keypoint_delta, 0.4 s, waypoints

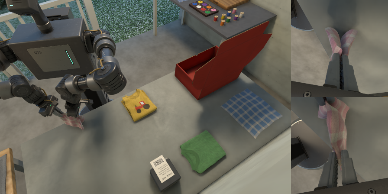R -544 854 494, 23 97 -1, -6 1 -100, 9. L -445 854 488, -25 97 2, -5 1 -100, 3. Base. Camera 1777, -4 82 58, 100 5 0

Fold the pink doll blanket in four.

R500500500500500495500500504 L500500500500500504500500495 B500500513
